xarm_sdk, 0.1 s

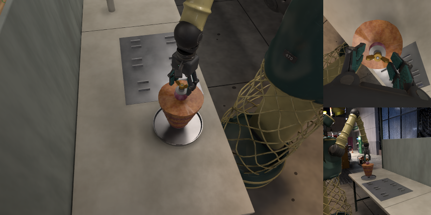R 590 -134 310, 0 0 -100, 38 -92 0, 69. Base. Camera 939 328 966, -28 -50 -82, -87 49 0
arm.set_servo_cartesian([590.0, -133.8, 309.5, -179.9, -0.2, 22.4])
arm.set_gripper_position(524)
base.move(0.0, 0.0, 0.0)

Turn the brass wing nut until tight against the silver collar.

arm.set_servo_cartesian([590.2, -134.0, 309.3, -179.9, -0.2, 49.0])
arm.set_gripper_position(520)
